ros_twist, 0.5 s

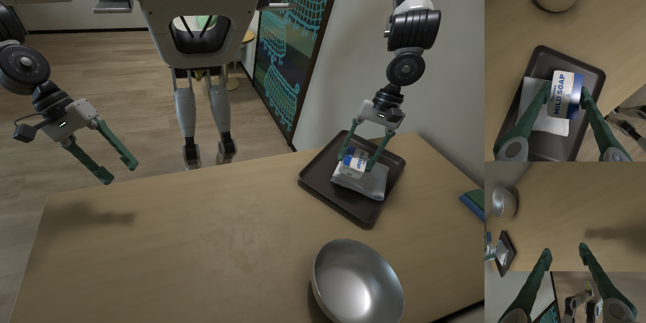R 632 -298 998, 40 45 -80, -4 -86 -50, 60. L 711 319 966, 26 -27 -93, -72 -70 1, 60. Camera 1045 -147 1429, -64 24 -73, 28 96 7

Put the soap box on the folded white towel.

right_twist: {linear: {x: 0.000, y: 0.000, z: 0.000}, angular: {x: 0.00, y: 0.00, z: 0.00}}
right_gripper: {position: 0.060}
left_twist: {linear: {x: -0.023, y: 0.110, z: -0.073}, angular: {x: 0.00, y: -0.01, z: 0.06}}
left_gripper: {position: 0.050}
